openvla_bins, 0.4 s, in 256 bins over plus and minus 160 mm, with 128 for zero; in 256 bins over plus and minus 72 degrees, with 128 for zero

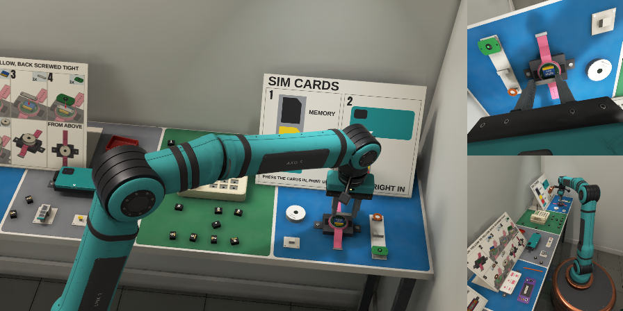R 279 141 1684, -2 72 69, -99 -9 6, 39. Camera 1312, 2 -72 -69

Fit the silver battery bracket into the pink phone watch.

162 139 118 128 128 128 86
